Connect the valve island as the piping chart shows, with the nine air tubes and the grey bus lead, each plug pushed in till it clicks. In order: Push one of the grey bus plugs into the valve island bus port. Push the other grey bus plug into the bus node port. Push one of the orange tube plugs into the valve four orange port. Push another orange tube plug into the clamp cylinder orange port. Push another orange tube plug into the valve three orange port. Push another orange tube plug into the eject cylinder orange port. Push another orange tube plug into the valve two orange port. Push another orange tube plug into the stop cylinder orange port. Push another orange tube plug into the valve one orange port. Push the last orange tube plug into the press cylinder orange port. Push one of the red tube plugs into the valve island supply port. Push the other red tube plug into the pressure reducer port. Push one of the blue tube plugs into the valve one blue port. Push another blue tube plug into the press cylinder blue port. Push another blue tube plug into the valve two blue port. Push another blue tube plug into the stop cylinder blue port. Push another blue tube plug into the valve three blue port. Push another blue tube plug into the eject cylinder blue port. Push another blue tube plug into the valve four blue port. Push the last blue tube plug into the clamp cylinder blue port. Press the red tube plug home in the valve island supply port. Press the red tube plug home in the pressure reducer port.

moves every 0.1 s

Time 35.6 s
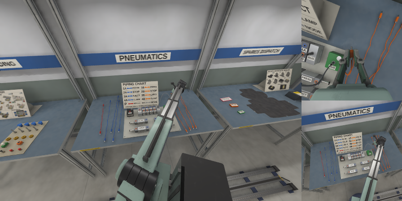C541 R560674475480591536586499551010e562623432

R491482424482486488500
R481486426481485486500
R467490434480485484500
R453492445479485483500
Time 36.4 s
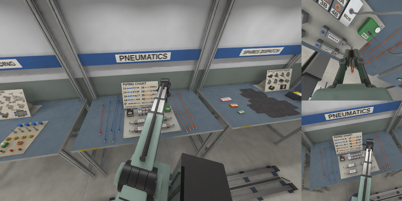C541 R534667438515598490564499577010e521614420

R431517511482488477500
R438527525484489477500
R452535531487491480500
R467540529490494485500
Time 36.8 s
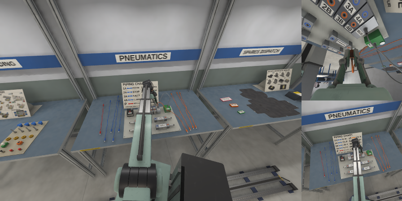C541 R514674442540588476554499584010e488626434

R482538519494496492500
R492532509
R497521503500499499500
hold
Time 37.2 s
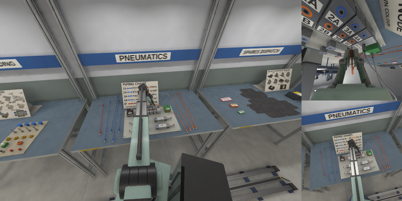C541 R508687449550582472550500587010e481638440

R500504500
hold
hold
hold
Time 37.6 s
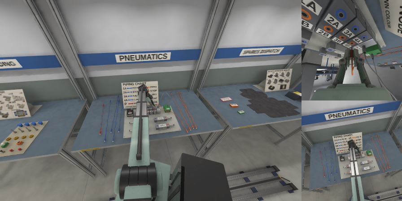C541 R508688449550582472550499587010e481639440

R501504501
R502507501
R502510501
R501509501
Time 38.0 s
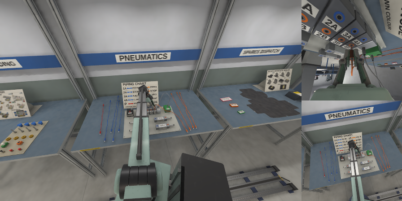C541 R508690449550582472550499587010e481641440

R500509501
R500508501
hold
hold
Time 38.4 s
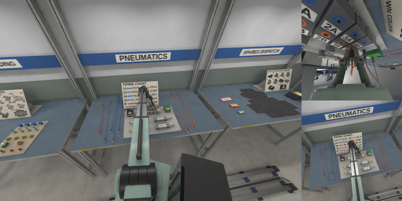C541 R508692449550582472550499587010e481643441

hold
R501506501
R501510501
R501512502
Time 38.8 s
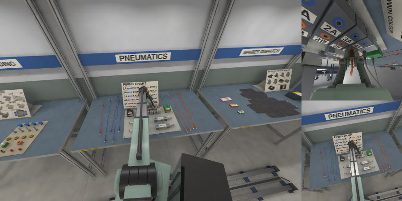C541 R508693449550582472550499587010e481644441

R501512502
R501511502
R501507502
R501503502
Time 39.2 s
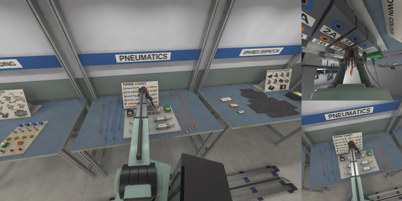C541 R508694450551581471550499587010e481645442

R501499502
hold
hold
hold
R501499502501500500515
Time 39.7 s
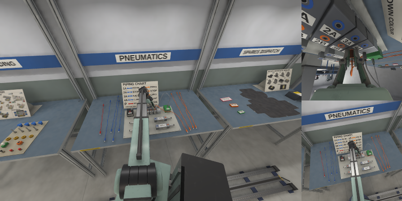C541 R508694449550582471550500587010e481645441

R501499502501500500514
hold
hold
hold
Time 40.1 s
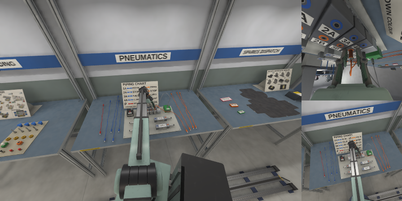C541 R508694449550582472550499587024e481644441

hold
R497494502
R491484505
R485471508500498501500
R480459510500496502500
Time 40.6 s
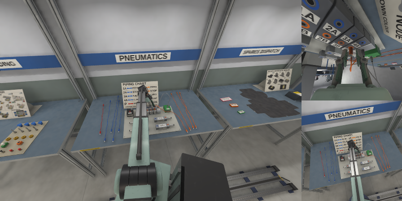C541 R506690451550582472550499587024e479640442

R487456505502490504500
R501462494504481508500
R516473482505473512500
R526483474504469515500
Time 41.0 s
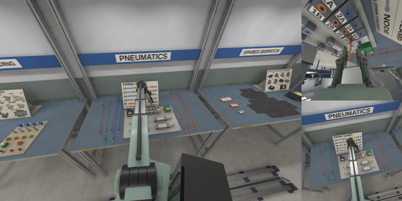C541 R505676450547587485532499595024e480626434

R531491473503468515500
R533495473502467515500
R536497473500467516500
R538497474499468516500
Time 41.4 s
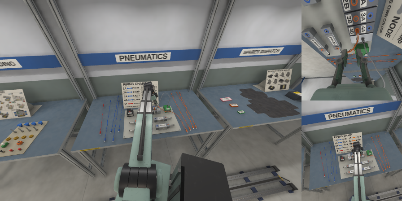C541 R516674441532595502494499600024e496621415

R540498476497468516500
R540499476496468515500
R540501476494468515500
R541502476492468514500
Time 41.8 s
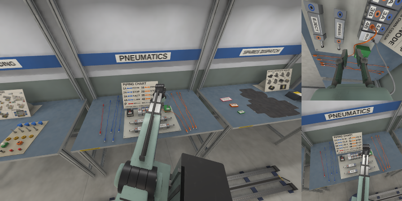C541 R529673432512599507457499590024e517618405

R541504476491468513500
R541506477490468513500
R540509478488468512500
R539511480487468511500
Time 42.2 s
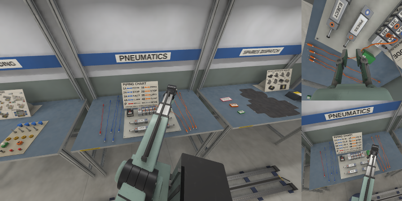C541 R544675424495600496427499568024e537619403

R538513481486468509500
R537515480485468508500
R536517480484468506500
R536519480483468505500
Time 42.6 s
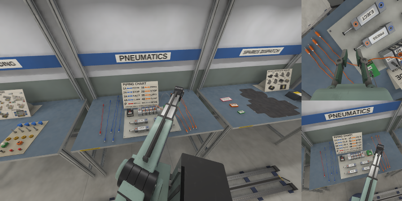C541 R555679418490597479408499540024e551625408

R535519480482469504500
R535519480481469502500
R534519481480470500500
R533519481479470498500
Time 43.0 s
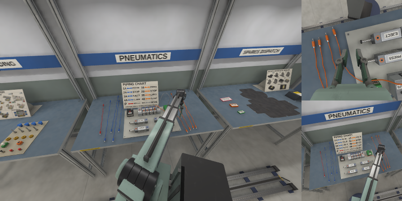C541 R569687410499589454400499500024e557635414

R530518483478473497500
R527516486479476496500
R521512490482481495500
R516508493486486495500
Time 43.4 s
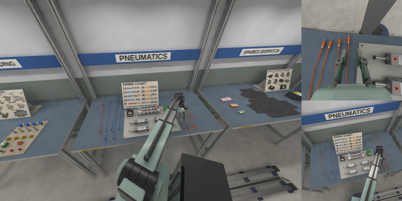C541 R579692405519575436404499471024e557647419

R510504495491492496500
R505502498495496498500
R502500499
hold
